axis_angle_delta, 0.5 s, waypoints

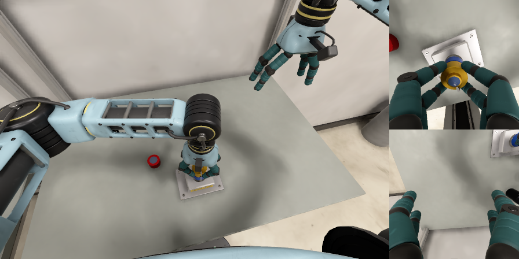R 463 -261 278, 0 0 -100, -5 100 0, 112, tips 19 -66 131, 19 66 131, -19 66 131, -19 -66 131. L 321 -42 95, 0 0 -100, -23 -97 0, 20, tips 19 18 130, 19 -18 130, -19 -18 130, -19 18 130. Base. Camera 127 -9 556, 58 -6 -81, -10 -100 0

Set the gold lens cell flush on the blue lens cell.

right position: 0.0 0.0 0.0; rotation: -1.00 0.01 -0.10 0.1
left position: 0.0 0.0 -0.3; rotation: -0.89 -0.23 0.38 0.1; gripper: 2.1; thumb: 0.0 0.2 0.0; index: 0.0 -0.2 0.0; middle: 0.0 -0.2 0.0; ring: 0.0 0.2 0.0
base: 0.0 0.0 0.0
